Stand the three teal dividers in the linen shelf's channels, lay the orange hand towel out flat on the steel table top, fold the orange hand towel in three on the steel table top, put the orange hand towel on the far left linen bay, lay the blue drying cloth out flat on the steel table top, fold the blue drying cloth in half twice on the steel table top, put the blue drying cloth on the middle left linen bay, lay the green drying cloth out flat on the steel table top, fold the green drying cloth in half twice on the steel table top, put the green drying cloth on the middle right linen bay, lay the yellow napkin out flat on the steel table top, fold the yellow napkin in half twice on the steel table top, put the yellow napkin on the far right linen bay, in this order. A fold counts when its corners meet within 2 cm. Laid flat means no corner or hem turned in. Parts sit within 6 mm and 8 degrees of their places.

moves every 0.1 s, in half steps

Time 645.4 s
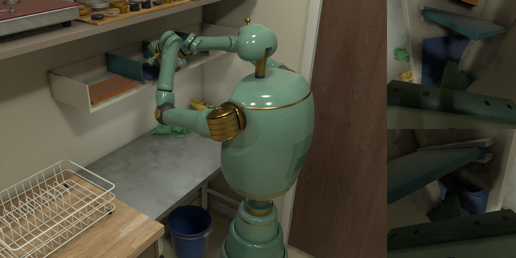C529 R457651691426556536545582465000e560635707 L449643668451563560450423539000e470673602

R503474497498500499500
R507476494497500497500
R514478490497500495500
R520480489497500495500
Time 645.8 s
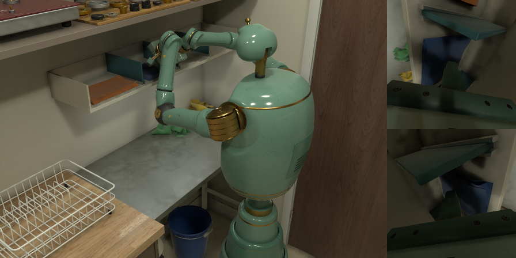C529 R459646690427559535547580463000e560631706 L449643668451563561450423539000e470673602

R522482488495500495500
R520486489495500495500
R516490490497500495500
R512494491
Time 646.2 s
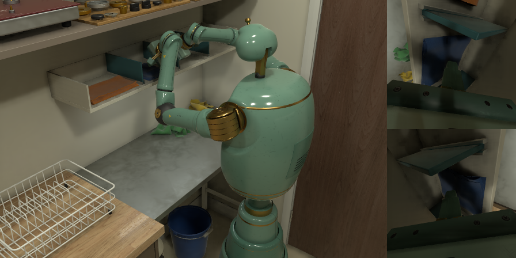C529 R463643688429563533550577461000e562628706 L449643668451563561450423539000e470673602

R507496494
hold
hold
hold
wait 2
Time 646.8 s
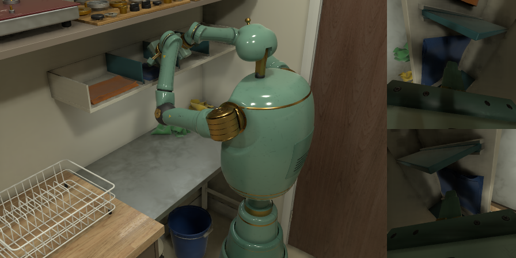C529 R464643688430563533551577461000e562628706 L449643668451563560450423539000e470673602

R516498490500500500514 L512500489500500500514e490498492
R530498480500500500520 L527500477500500500520e478494479
R546500470 L542498462e457480460
R557502463500500500517 L550498454500500500517e437454438
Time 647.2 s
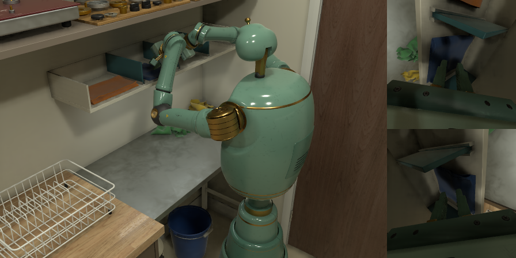C529 R470643684429563533550577461020e565626707 L454643664451562561450423539020e465671597

R558506467 L548502455e432436427
R551508474500500498503 L543506458498502499503e445432431
R543518489505496495500 L533516469492506502500e464450449
R533528502510492491500 L524524481489508507500e481472466
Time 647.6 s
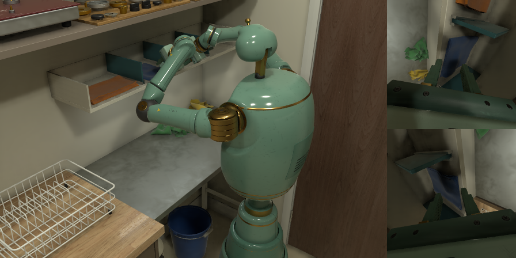C529 R481645679430563533552577463040e572624709 L463645656450562560452422541040e454659583

R530544513514488490500 L518542491486512510500e487492474
R532560519516488490500 L516560498485514512500e490508478
R530576521516488490500 L515574500485514512500e491518480
R529580524518486489500 L513578503487514514500e493522481
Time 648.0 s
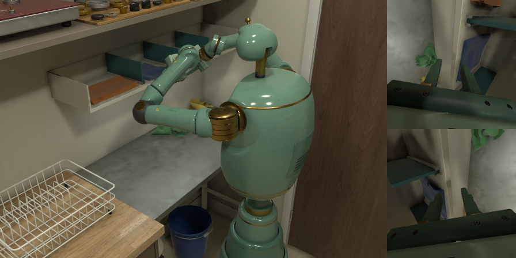C529 R487657683431564534560577477040e577631714 L466657655450564558463423553040e452660578

R527578524517486487500 L511578503485514514500
R523566525517486487500 L511568503485514514500
R521560526521484486500 L512560505484516517500
R522554528523482486500 L508556508480518520500
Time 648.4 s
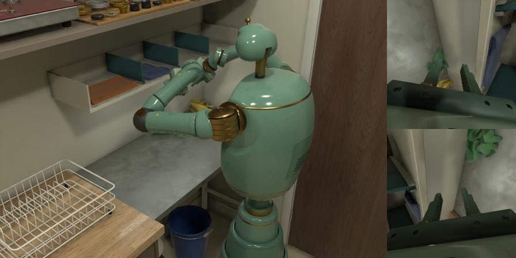C529 R492673688433565536568573495040e583640717 L469673656449565556478427565040e452668577

R522550528523482486500 L509552510480520520500
R522550528525482485500 L509550512480520520500e515540511
R520548528525482485500 L510548516481518521500
R520546528523482486500 L509548518481518521500
